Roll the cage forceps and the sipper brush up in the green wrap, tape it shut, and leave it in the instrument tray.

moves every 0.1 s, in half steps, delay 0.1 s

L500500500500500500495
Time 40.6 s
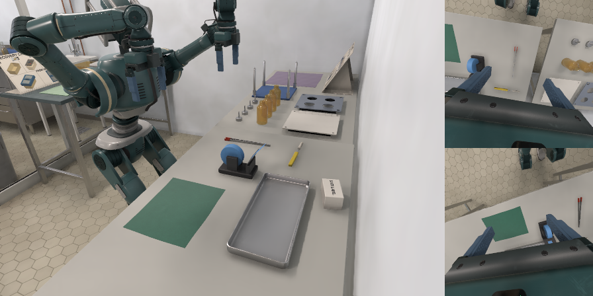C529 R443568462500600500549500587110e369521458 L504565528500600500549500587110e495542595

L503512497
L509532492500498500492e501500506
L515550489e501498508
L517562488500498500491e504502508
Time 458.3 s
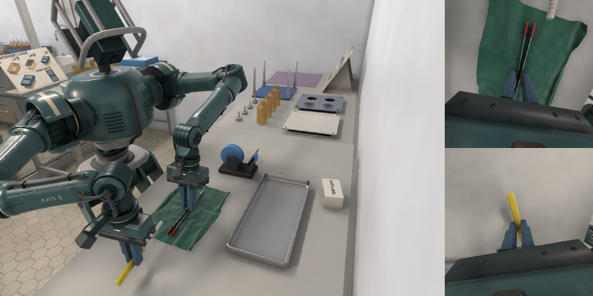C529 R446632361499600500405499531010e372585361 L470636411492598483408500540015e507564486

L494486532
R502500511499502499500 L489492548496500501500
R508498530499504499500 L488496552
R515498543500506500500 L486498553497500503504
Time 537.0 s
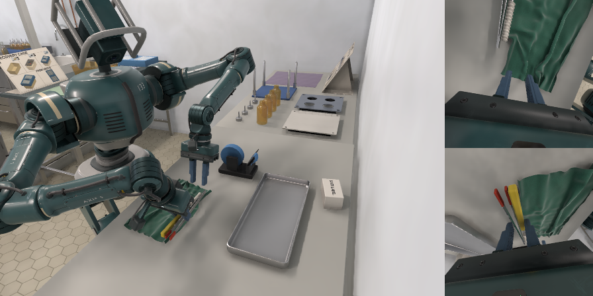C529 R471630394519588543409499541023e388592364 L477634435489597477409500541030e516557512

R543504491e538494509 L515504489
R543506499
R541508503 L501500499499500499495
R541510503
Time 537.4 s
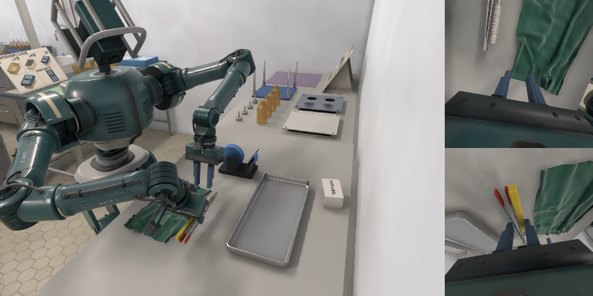C529 R480631393519588544408500540023e396592366 L480635434489597477409499541033e516558511

R541508503
R542508505
R541508503
R538508503
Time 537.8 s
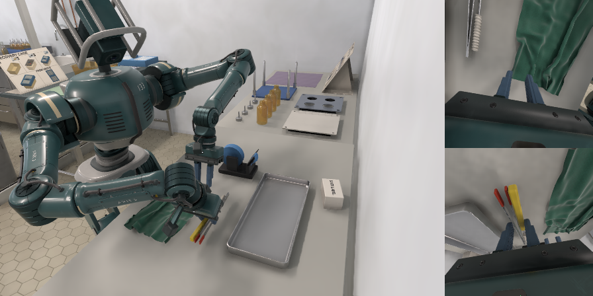C529 R489633394519588544408500540023e405592370 L480635434490597477409500541028e516558511

R527512503
R515516502
R508520500
R506518500
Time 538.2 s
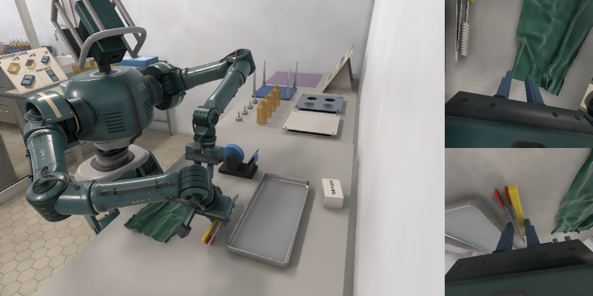C529 R494636394519588544409500541023e409593372 L480635434490597477409500541028e516558511

R504516499
R501512499
R501508499
R500506500
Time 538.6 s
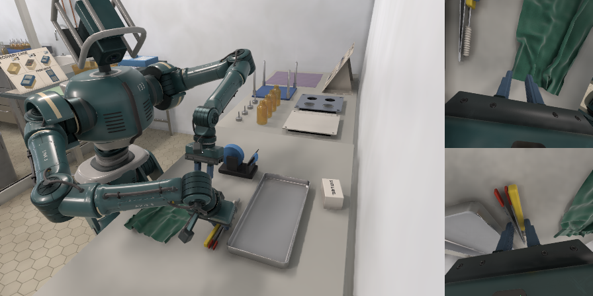C529 R495639394519588544409500541023e409595373 L480635434490597477409500541028e516558511

hold
R500504500
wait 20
R500504500500500500490
hold
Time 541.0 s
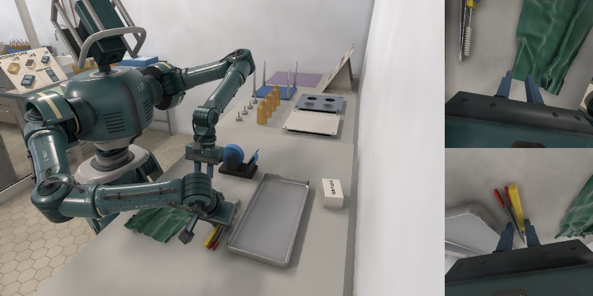C529 R495639394520588544409500541023e409595373 L480635434490597477409500541028e516558511

hold
hold
R501502501
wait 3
R499502501
hold
hold
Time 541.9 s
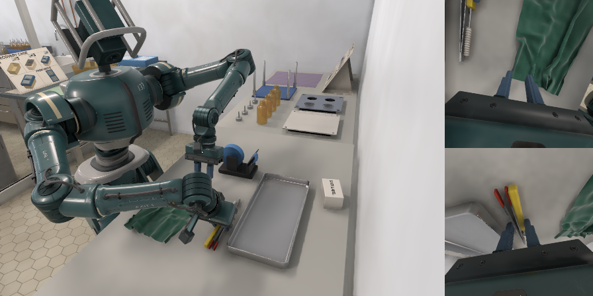C529 R495639394520588544409500541023e409595373 L480635434490597477409500541028e516558511

hold
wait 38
R500502500501500501514
R501502499501500501506
R501500499
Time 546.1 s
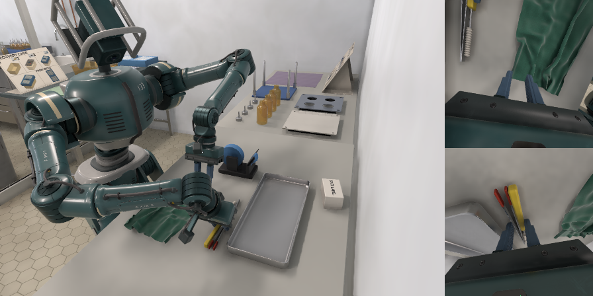C529 R495640394519588544409499540029e409595373 L480635434490597477409500541028e516558511

R500498500
hold
R497490497
R495478494
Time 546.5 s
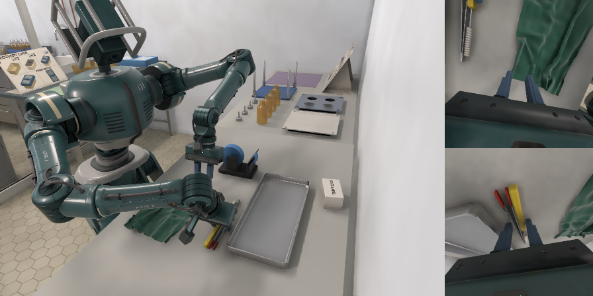C529 R494639394519588544409499540029e409595373 L480635434490597477409500541028e516558511

R495470494499500499504
R492472494
R472484490494500503500e477484483
R448494488490500507496e460484477
